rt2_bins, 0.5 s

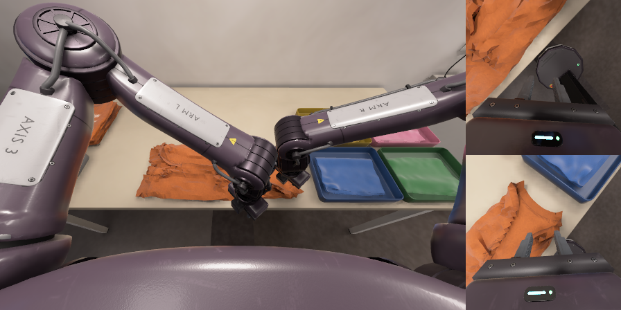R 400 -200 114, 22 -26 -94, -77 -64 0, 44. L 289 -39 117, 0 0 -100, -77 -64 0, 38. Base. Head 0 55. Camera 125 0 651, 57 0 -82, 0 -100 0

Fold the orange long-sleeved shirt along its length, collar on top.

0 127 126 128 128 128 128 154 127 127 128 128 128 128 167 126 90 145 128 128
